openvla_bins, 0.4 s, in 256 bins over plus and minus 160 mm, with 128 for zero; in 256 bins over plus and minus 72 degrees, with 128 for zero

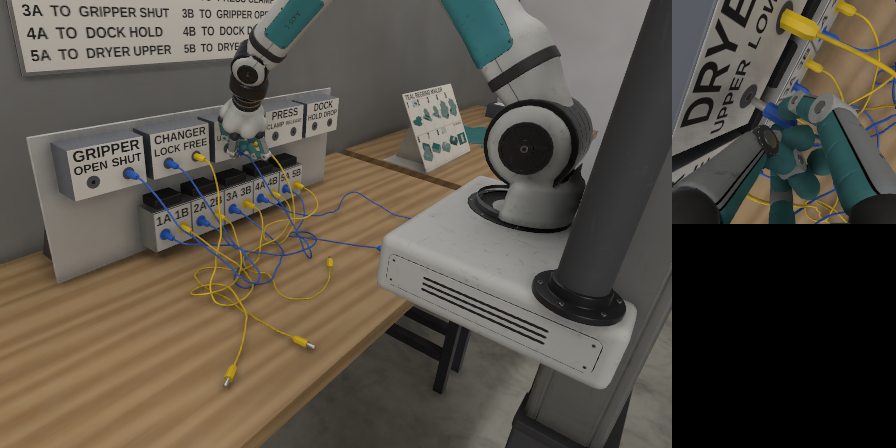R -227 -173 1107, -27 54 80, 31 83 -46, 29, tips 0 29 99, 9 -7 145, 16 22 108, -10 7 146, 15 4 119. Base. Camera 593, 9 -89 -45

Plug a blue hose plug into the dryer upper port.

123 127 131 126 128 125 41 128 128 128 128 128 128 128 128 128 128 128 128 128 128 128 128 128 128
